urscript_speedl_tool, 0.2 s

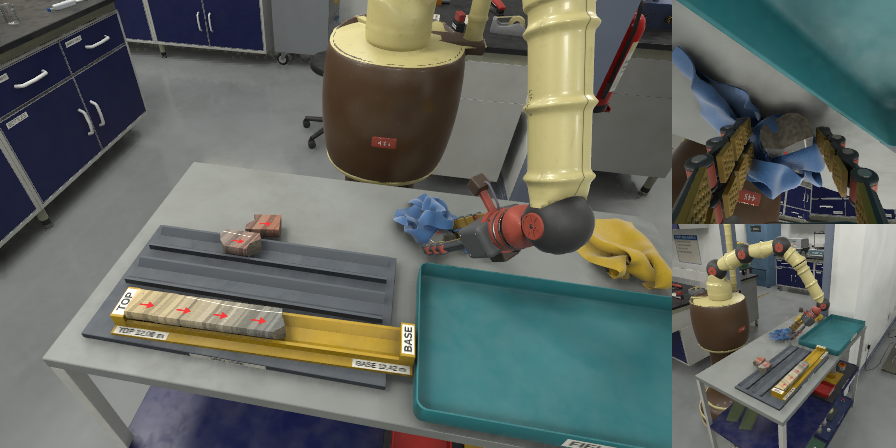R 225 547 572, -25 73 64, -84 17 -52, 64. Base. Camera 583, 2 67 74, 100 -3 0

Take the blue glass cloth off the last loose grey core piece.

speedl(in_tool([0.003, 0.006, 0.000, 0.00, 0.00, -0.04]), a=5)
rq_move(147)
set_base([0.000, 0.000, 0.00])
